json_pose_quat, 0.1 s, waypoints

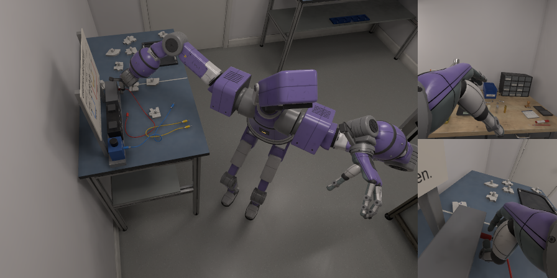R 162 -787 60, 21 -27 -94, -78 -62 0, 11, tips 17 29 106, 17 66 108, 6 44 73, -10 40 65. L 416 342 454, 77 -17 -62, -50 -76 -41, 96, tips 15 12 123, 21 -106 124, 4 -106 125, -13 -107 122. Base. Camera 899 147 1172, -52 -27 -81, -51 86 4
{"right": {"position": [0.162, -0.787, 0.060], "rotation": [0.075, 0.888, -0.427, 0.156], "gripper": 0.011, "thumb": [0.017, 0.029, 0.106], "index": [0.017, 0.066, 0.108], "middle": [0.006, 0.044, 0.073], "ring": [-0.010, 0.040, 0.065]}, "left": {"position": [0.416, 0.342, 0.454], "rotation": [0.073, -0.834, 0.335, -0.432], "gripper": 0.096, "thumb": [0.015, 0.012, 0.123], "index": [0.021, -0.106, 0.124], "middle": [0.004, -0.106, 0.125], "ring": [-0.013, -0.107, 0.122]}, "base": [0.000, 0.000, 0.000]}

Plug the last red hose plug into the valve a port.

{"right": {"position": [0.151, -0.771, 0.077], "gripper": 0.010, "thumb": [0.016, 0.029, 0.108], "index": [0.017, 0.065, 0.108], "middle": [0.006, 0.044, 0.074], "ring": [-0.010, 0.040, 0.066]}}
